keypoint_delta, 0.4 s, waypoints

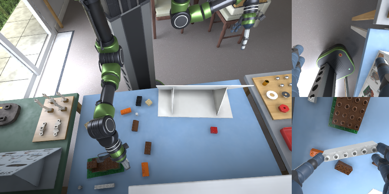R -176 742 128, 0 100 0, -49 0 87, 87, tips 0 -37 145, 12 69 143, -12 66 147. L 463 646 738, 0 100 0, 4 0 -100, 126, tips 0 75 145, 12 -74 147, -12 -74 147. Base. Camera 863, -9 86 51, 99 10 0

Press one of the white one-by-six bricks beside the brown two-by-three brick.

R431486477528500547472501448t500521495i500470504m500500500 L500500500
